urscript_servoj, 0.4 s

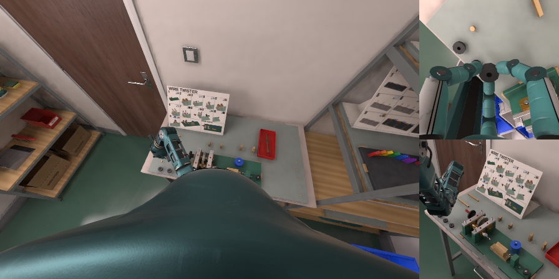R joints -32 19 80 38 -87 109, 407 287 127, 0 0 -100, 27 -96 0, 22, tips 0 -20 152, 17 10 151, -16 9 152. Torso joints 825. Base. Camera 97 5 903, 50 3 -87, 7 -100 0
servoj([-0.5626, 0.3358, 1.4032, 0.6666, -1.5212, 1.8994])
rq_move(216)
set_thumb([0.000, -0.020, 0.152])
set_index([0.017, 0.010, 0.151])
set_middle([-0.016, 0.009, 0.152])
set_torso([0.825])
set_base([0.000, 0.000, 0.0000])

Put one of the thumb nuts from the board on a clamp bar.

servoj([-0.5626, 0.3360, 1.3785, 0.6676, -1.5019, 1.8842])
rq_move(242)
set_thumb([0.000, -0.002, 0.143])
set_index([-0.004, -0.002, 0.138])
set_middle([0.006, -0.004, 0.138])
set_torso([0.841])
set_base([0.000, 0.000, -0.0002])
